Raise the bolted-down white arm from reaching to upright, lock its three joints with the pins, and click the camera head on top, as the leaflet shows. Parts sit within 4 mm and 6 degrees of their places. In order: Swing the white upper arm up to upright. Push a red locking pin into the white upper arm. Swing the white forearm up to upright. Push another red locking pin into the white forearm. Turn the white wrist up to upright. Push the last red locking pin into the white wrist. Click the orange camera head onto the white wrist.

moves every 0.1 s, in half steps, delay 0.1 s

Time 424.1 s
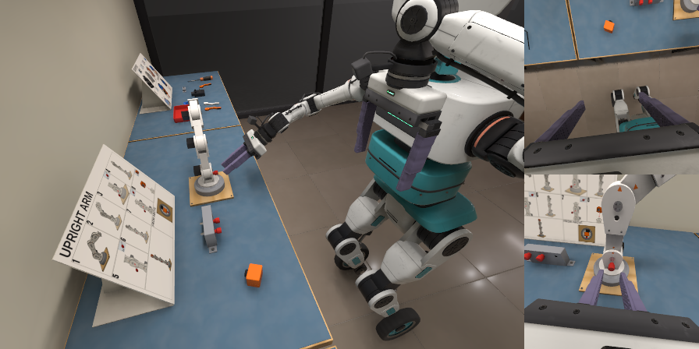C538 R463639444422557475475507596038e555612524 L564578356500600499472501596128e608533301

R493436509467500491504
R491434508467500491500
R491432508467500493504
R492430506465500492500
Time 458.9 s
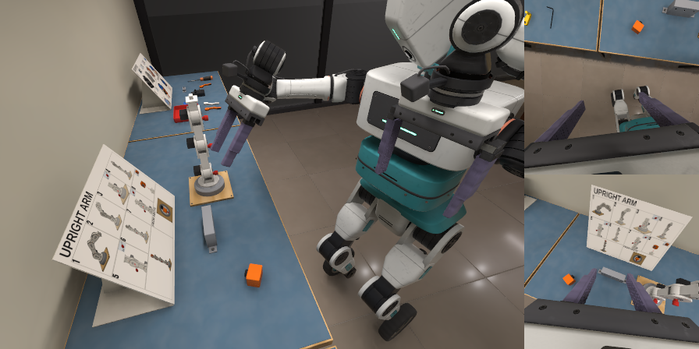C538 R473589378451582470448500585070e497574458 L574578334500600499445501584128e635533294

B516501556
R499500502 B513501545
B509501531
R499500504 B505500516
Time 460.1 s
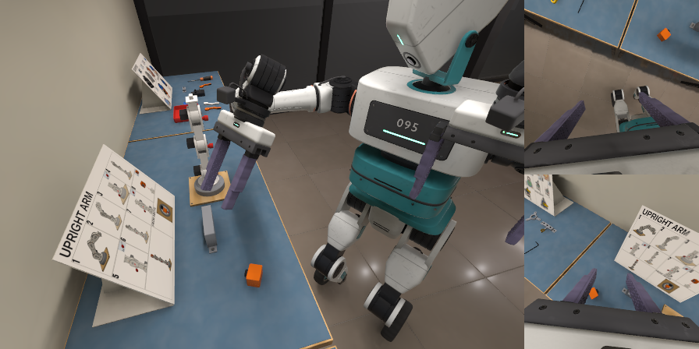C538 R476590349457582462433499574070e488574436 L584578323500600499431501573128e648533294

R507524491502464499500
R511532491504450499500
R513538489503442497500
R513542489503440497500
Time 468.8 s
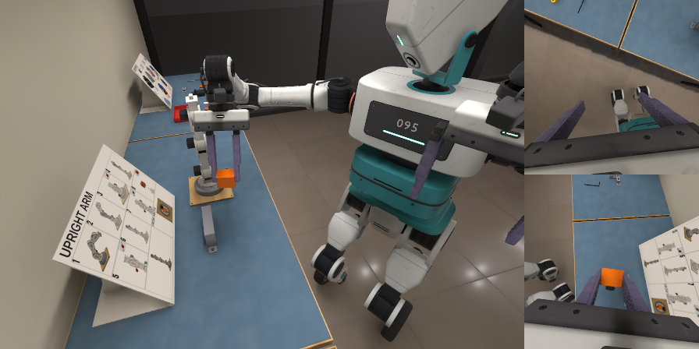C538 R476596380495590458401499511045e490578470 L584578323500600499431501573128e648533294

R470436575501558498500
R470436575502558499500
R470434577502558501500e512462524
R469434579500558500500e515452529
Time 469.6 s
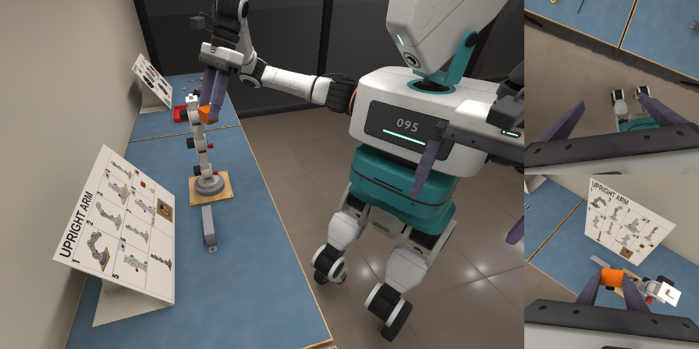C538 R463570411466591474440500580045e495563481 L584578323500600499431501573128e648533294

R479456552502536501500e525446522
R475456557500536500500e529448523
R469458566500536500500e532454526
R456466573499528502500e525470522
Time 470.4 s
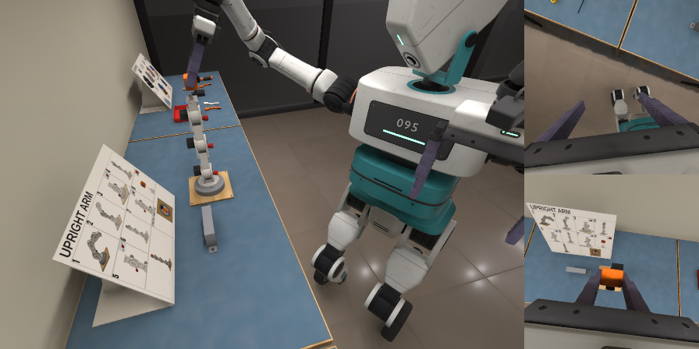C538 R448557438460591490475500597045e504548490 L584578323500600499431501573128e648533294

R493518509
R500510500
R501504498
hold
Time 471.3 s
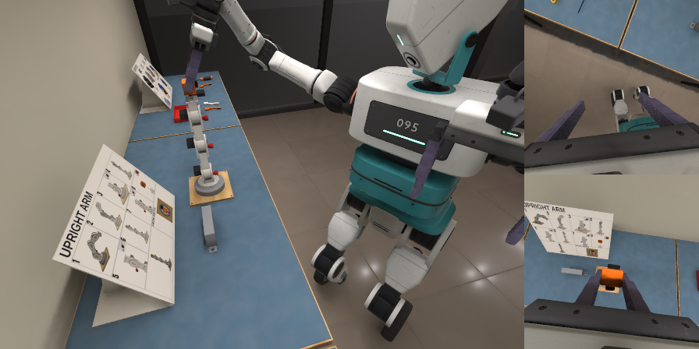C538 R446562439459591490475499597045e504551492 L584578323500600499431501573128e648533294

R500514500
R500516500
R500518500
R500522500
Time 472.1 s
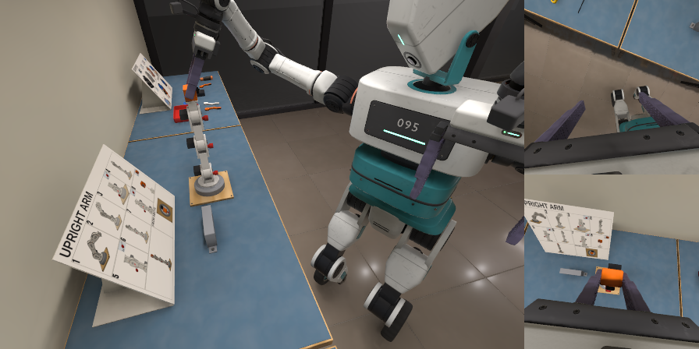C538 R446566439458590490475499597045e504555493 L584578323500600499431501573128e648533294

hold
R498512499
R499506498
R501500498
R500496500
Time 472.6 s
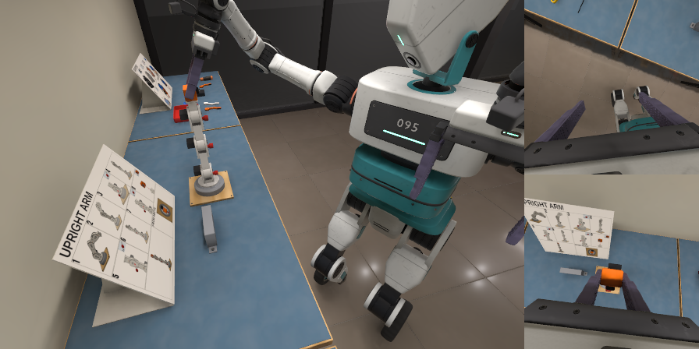C538 R446566439459591491475499597045e504554493 L584578323500600499431501573128e648533294

hold
hold
R501498498
R501502498498500501521
hold
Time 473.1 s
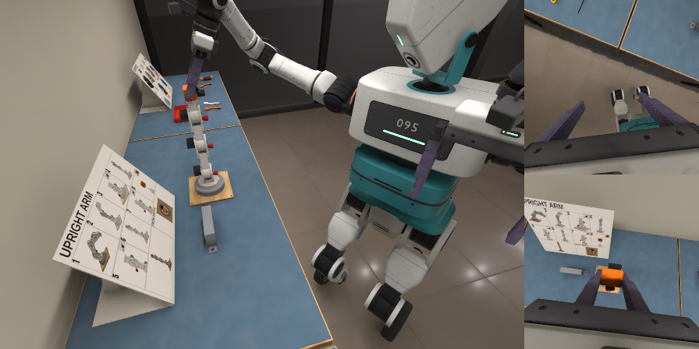C538 R446566439460591491475499597045e504554493 L584578323500600499431501573128e648533294

hold
hold
R500500500500500500514
R502490501
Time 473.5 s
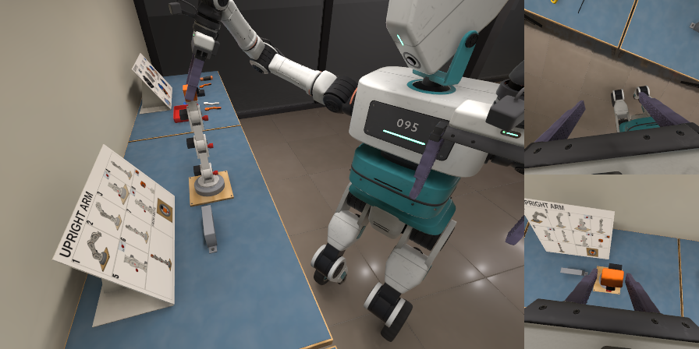C538 R446566439459591490475500597077e504554493 L584578323500600499431501573128e648533294

R506476502500500500513
R512456503
R513440506500500500507e509456490
R515432504e519440491
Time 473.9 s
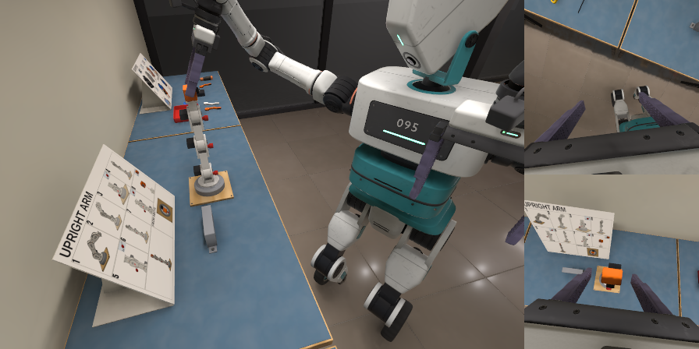C538 R447560439459591490475500597093e504551492 L584578323500600499431501573128e648533294

R517434505e523440492
R513452506e519454493
R507470504e514472496
R502486501e507486498
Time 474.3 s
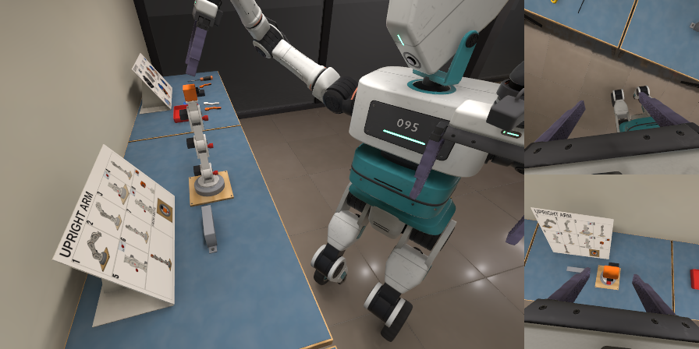C538 R450547440459591490475500597100e508540490 L584578323500600499431501573128e648533294

R500496500
hold
hold
hold
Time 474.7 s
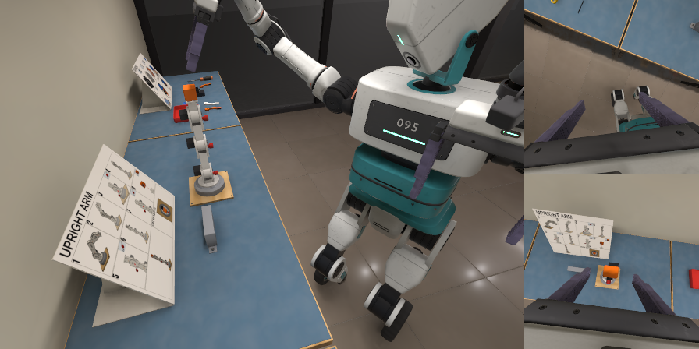C538 R451545440459591490475500597100e509538490 L584578323500600499431501573128e648533294

hold
hold
hold
hold
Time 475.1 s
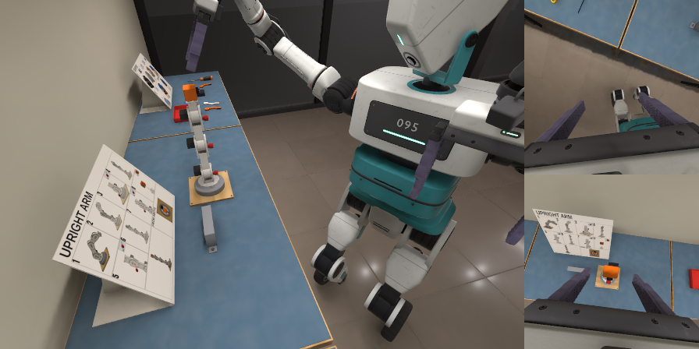C538 R451545440459591490475500597100e509538490 L584578323500600499431501573128e648533294

hold
hold
hold
hold
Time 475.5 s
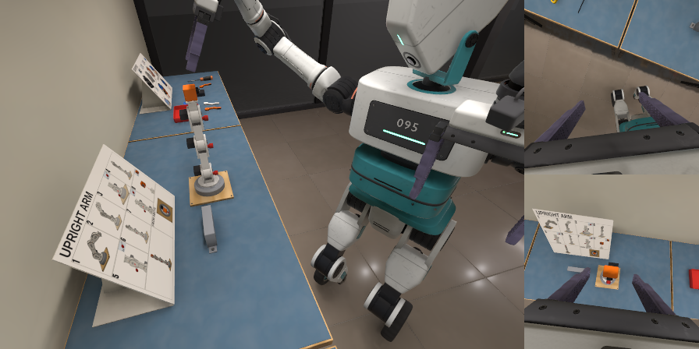C538 R451545440459591490475500597100e509538490 L584578323500600499431501573128e648533294

done
